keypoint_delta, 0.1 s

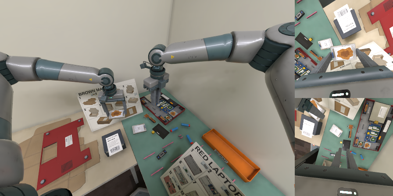R 46 386 409, 0 100 0, 75 0 67, 20. L -194 487 414, 0 100 0, -99 0 -16, 99. Base. Head 8 41. Camera 669, 0 65 76, 100 0 0

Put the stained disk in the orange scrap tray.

R501500499500499501500499501 L502499499508500502489500499 B499497475
